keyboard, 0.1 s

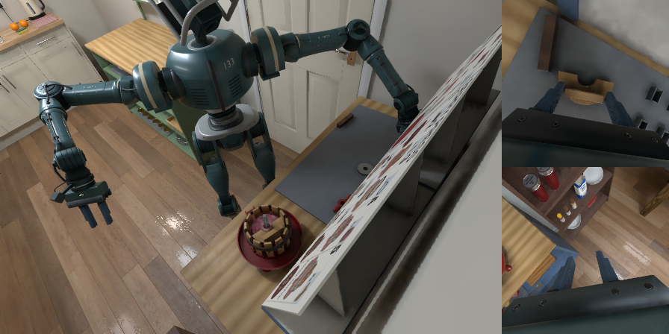R -576 641 376, 7 87 -49, -99 0 -14, 40. L 520 833 719, 34 92 -20, -50 0 -86, 76. Base. Camera 1701, -13 76 63, 99 16 0

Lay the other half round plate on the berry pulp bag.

L> x36
